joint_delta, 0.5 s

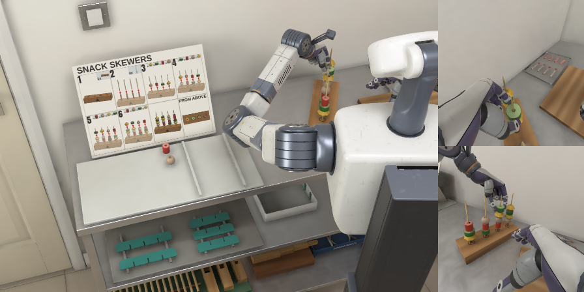R joints 74 56 -85 115 -117 36 -124, 536 -93 153, -3 48 -88, 94 32 14, 96, tips 15 -12 123, 21 106 124, 4 106 125, -13 107 122, -28 104 102. L joints 54 22 -39 83 55 -69 35, 668 54 169, -9 -49 -86, -98 19 0, 15, tips 14 -26 124, 16 -68 125, 6 -45 65, -11 -42 58, -22 -41 52. Torso joints 729. Base. Camera -840 372 1261, 72 3 -69, 2 -100 -1

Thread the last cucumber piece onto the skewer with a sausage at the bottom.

L496501500502499503500485t502494499i501507498m500500500r500500500l500500500 B500500500
